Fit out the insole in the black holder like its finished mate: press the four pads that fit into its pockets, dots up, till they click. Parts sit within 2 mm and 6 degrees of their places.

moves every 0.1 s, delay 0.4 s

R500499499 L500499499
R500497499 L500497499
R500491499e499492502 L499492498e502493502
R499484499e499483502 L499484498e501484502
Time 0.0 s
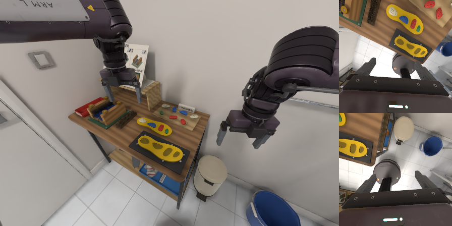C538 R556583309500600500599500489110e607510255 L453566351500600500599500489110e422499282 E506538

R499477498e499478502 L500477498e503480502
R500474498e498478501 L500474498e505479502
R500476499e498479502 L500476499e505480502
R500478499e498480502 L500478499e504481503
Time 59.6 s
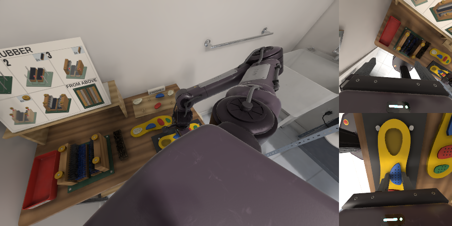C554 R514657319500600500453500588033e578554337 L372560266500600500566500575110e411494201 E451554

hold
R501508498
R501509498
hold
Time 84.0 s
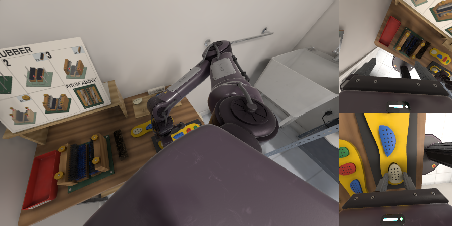C554 R493655308501600500537500407040e544556351 L372561266500600500566500575110e411493200 E451554

R501500499
R502500500
R501500501
R501501501
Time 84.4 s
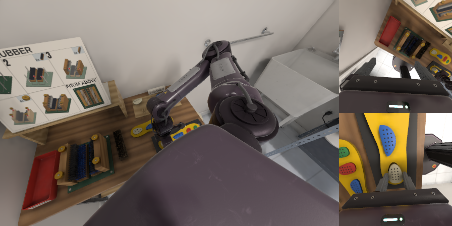C554 R493655308501600501537500407040e544556351 L372560266500600500566500575110e411493200 E451554

hold
hold
hold
hold
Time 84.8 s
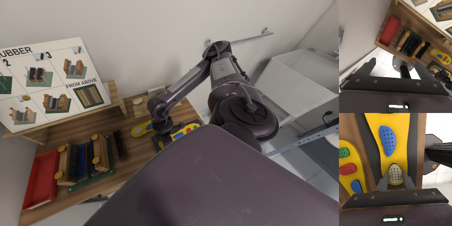C554 R493656309501600501537500407040e544556351 L372560266500600500566500575110e411493200 E451554

hold
R501500500
hold
hold
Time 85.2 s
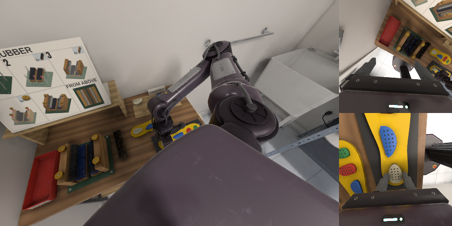C554 R493656309501600501537500407040e545556351 L372561266500600500566500575110e411493200 E451554

hold
R500500500
R500501500
R501501500
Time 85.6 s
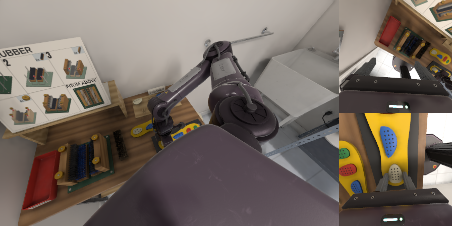C554 R494656309501600501537500407040e545556351 L372561266500600500566500575110e411493200 E451554

R501502500
hold
R500503500
hold
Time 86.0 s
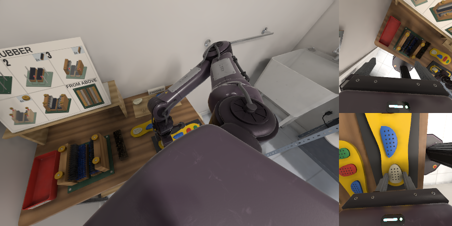C554 R493656310501600501537500407040e545556351 L372561266500600500566500575110e411493200 E451554

R500502499500500499500
R501500499
hold
R501500499500500500515
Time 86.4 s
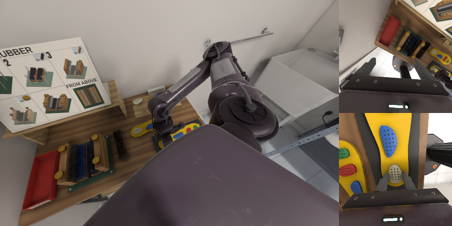C554 R493657310501600501537501407040e545557351 L372561266500600500566500575110e411493200 E451554

R501500499500500500506
hold
hold
hold
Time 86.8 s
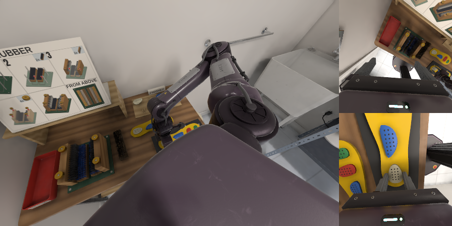C554 R493657310502600501537500407040e544557351 L372561266500600500566500575110e411493200 E451554

hold
hold
hold
hold
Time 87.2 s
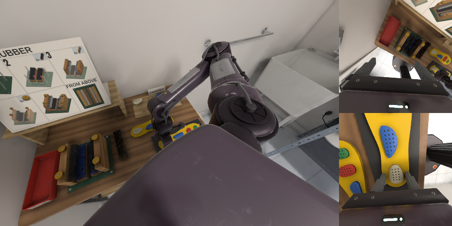C554 R493657310502600501537500407052e544557351 L372561266500600500566500575110e411493200 E451554

R501497499
R501495500500500501500
R502493500
R502493500500500502500
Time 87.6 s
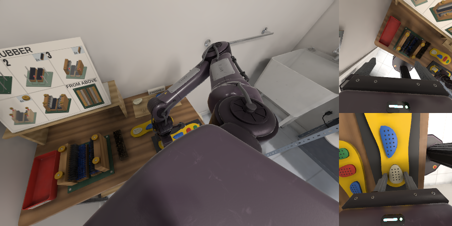C554 R493657310502600501537500407046e544557351 L372561266500600500566500575110e411493200 E451554

R501496500
hold
hold
R501499499499500500460
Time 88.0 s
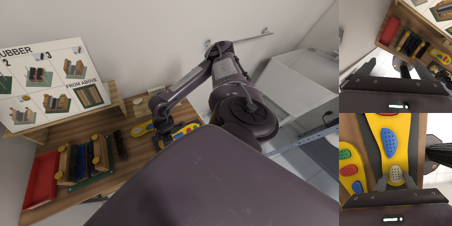C554 R494655310501600501537500407046e546556351 L372561266500600500566500575110e411493200 E451554

R501499499499500500460
R501499499500500500460
hold
R500500499501500500460
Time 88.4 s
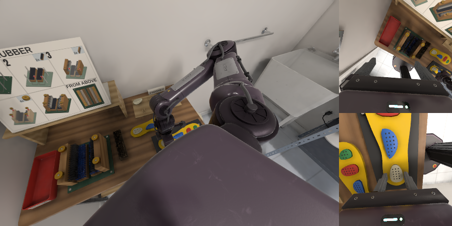C554 R494655310500600500537500407046e548556350 L372561266500600500566500575110e411493200 E451554

R500500499501500500472
hold
hold
hold
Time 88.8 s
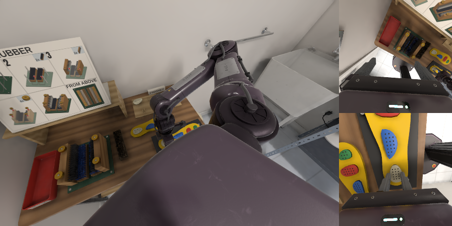C554 R494655310500600500537500407021e549556350 L372560266500600500566500575110e411493200 E451554

hold
hold
hold
R501501499
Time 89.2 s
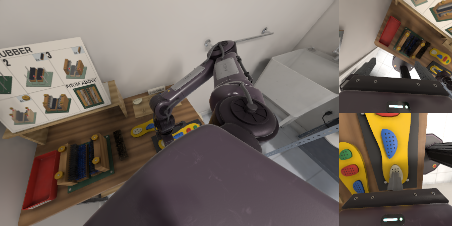C554 R494655310500600501537501407000e548556350 L372561266500600500566500575110e411493200 E451554

R501502499
R501502500
R500502500
R500503499
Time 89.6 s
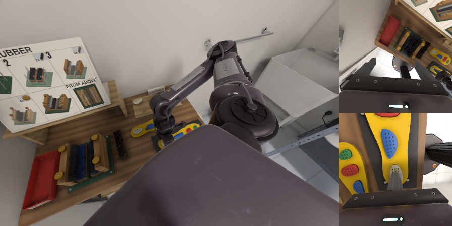C554 R494655310500600501537501407000e548556350 L372561266500600500566500575110e411493200 E451554

R500503499
R500504499
R500505499
R500507499
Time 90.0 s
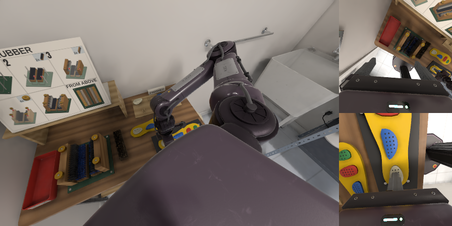C554 R494656310500600501537501407000e548556350 L372560266500600500566500575110e411493200 E451554

R500508499
hold
hold
R501505499
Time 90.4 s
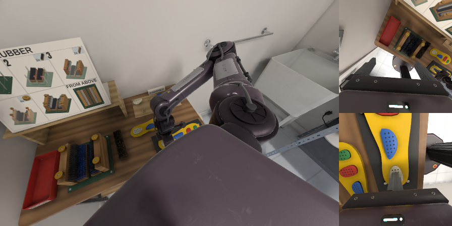C554 R494656310500600501537501407000e548556351 L372561266500600500566500575110e410494201 E451554

R501502499
R501499499
R501497499500500500540
R500496498500500500540
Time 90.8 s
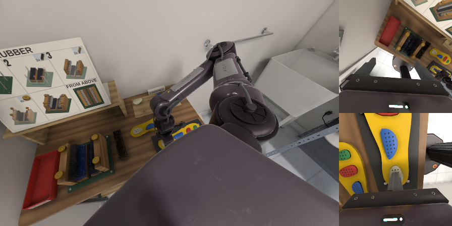C554 R494656311500600501537501407000e548556351 L372561266500600500566500575110e410494201 E451554

R498497497500500500540
R498499497500500500540
R499500498500500500540
R499500499500500500540
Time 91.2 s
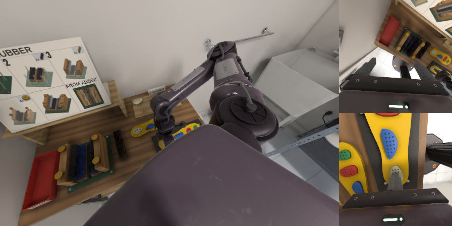C554 R495655310500600500537500407000e548556350 L372560266500600500566500575110e411493200 E451554

R499499498500500500528
hold
hold
hold
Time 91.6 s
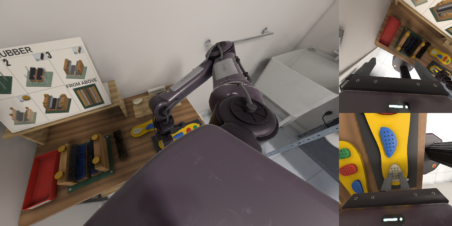C554 R494655309500600500537500407028e547556350 L372560266500600500566500575110e411493200 E451554

R500501500
R501503500
R501504500
R500503499
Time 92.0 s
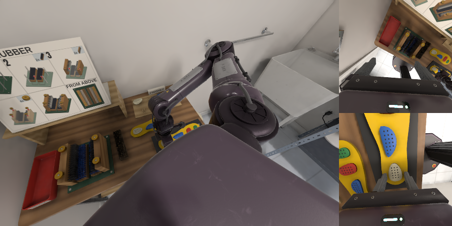C554 R493655309500600500537500407048e546556351 L372560266500600500566500575110e411493200 E451554

hold
hold
hold
R501501499
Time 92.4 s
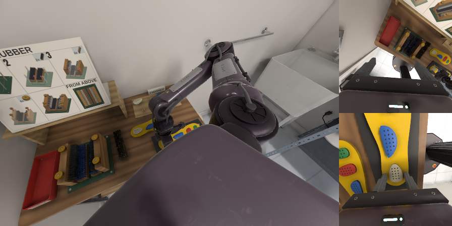C554 R493657309500600500537500407048e546557350 L372560266500600500566500575110e411493200 E451554

R501502499500500500497
hold
hold
R500500499500500500496
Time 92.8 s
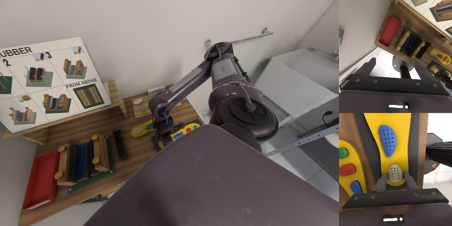C554 R493657309500600500537500407048e546557351 L372560266500600500566500575110e411493200 E451554

R500500499500500500497
hold
R500500498500500500497
hold
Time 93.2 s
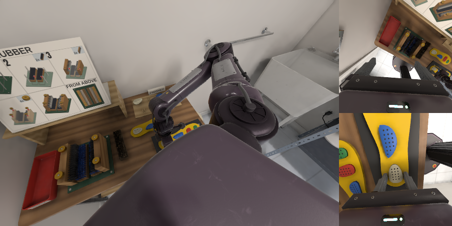C554 R493657309500600500537500407044e546557350 L372560266500600500566500575110e411493200 E451554

R501500499500500500497
hold
hold
R501499499500500500496
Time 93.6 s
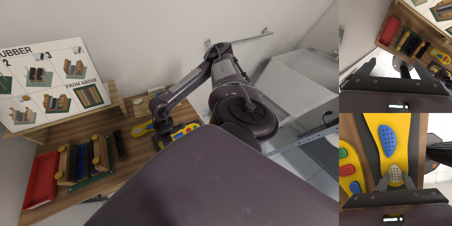C554 R493657309500600500537500407040e546557351 L372560266500600500566500575110e411493200 E451554

R500498499500500500508
hold
R500498499
hold
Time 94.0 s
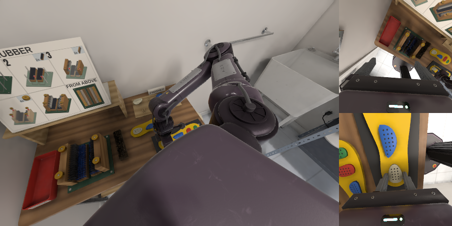C554 R493657309500600500537500407040e546557351 L372561266500600500566500575110e411493200 E451554

hold
hold
hold
hold
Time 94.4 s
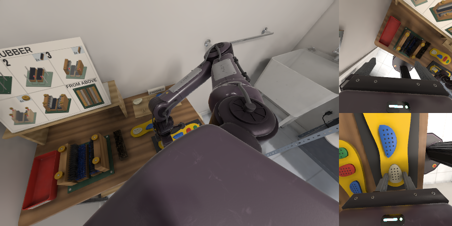C554 R493657309500600500537500407040e546557350 L372560266500600500566500575110e411493200 E451554

hold
R500500499500500500514
R500501499500500500508
hold
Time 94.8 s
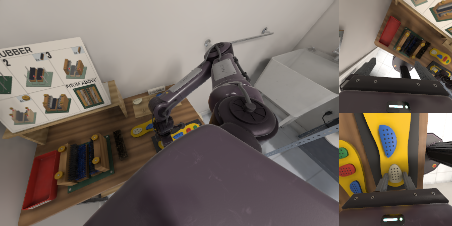C554 R493657309500600500537500407040e546557350 L372560266500600500566500575110e411493200 E451554

hold
hold
hold
hold
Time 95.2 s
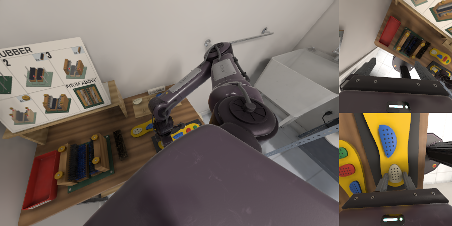C554 R493657309500600500537500407047e546557351 L372560266500600500566500575110e411493200 E451554

hold
R501494499
R501488500501500500540
R501480501501500500540e501489500
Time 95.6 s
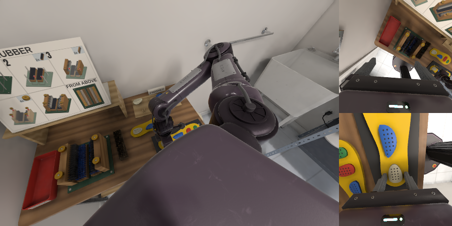C554 R493657309500600500537500407048e546557351 L372561266500600500566500575110e411493200 E451554

R500472501500500500540
R498465501500500500540
R496460502500500500540
R493458503500500500540e499473499
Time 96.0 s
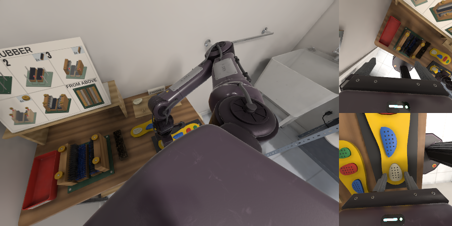C554 R493654309500600500537500407048e546556350 L372561266500600500566500575110e411493200 E451554

R490458504500500500540e495463498
R487458506e492461495
R485459507500500499500e493461494
R485460508e494462491
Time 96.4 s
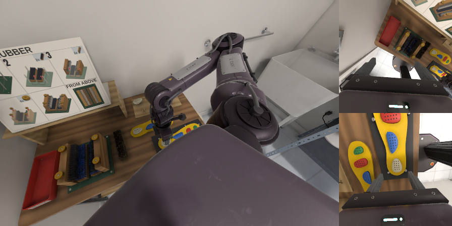C554 R492637311500600500537500407078e549550350 L372560266500600500566500575110e411493200 E451554

R485460509e497465489
R484461509e496469489
R482462509e493471489
R481464510e491472488
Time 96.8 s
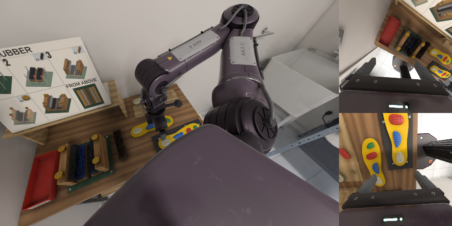C554 R486619314500600500537500407110e548533348 L372560266500600500566500575110e411493200 E451554

R481466511e491473487
R483469511e491475486
R485474509e490481489
R490483507
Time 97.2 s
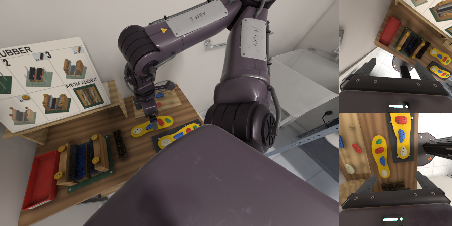C554 R478602318500600500537500407110e547518343 L372560266500600500566500575110e411493200 E451554

R495491504
R498496502
hold
hold
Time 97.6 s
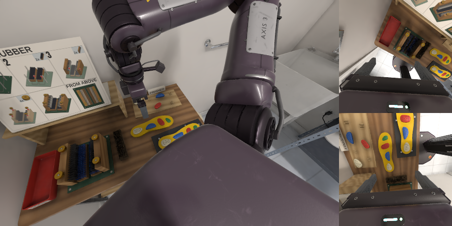C554 R471589323500600500537500407110e544508337 L373560266500600500566500575110e411493200 E451554

R501499499
hold
hold
hold
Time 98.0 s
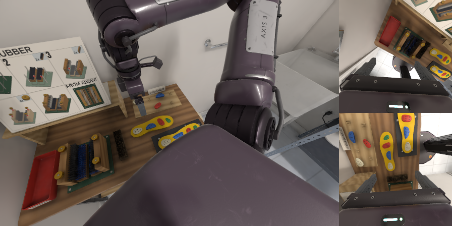C554 R470588324500600500537500407110e543507337 L373560266500600500566500575110e411493200 E451554

hold
hold
hold
hold
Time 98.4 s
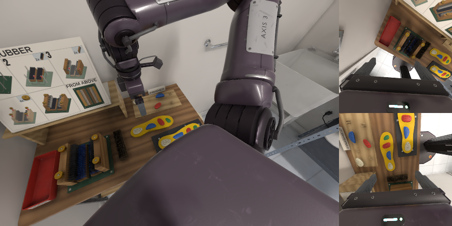C554 R470587324500600500537500407110e543507337 L373560266500600500566500575110e411493200 E451554

hold
hold
hold
hold
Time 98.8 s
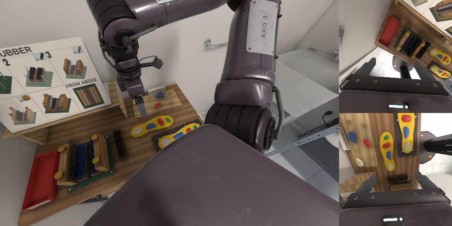C554 R470587324500600500537500407110e543507337 L373560266500600500566500575110e411493200 E451554

hold
hold
hold
hold
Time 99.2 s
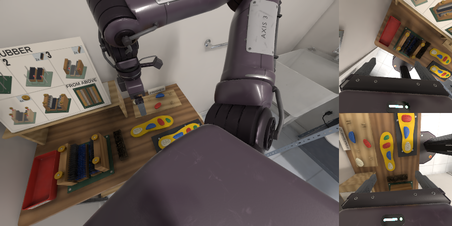C554 R470587324500600500537500407110e543507337 L373560266500600500566500575110e411493200 E451554

done
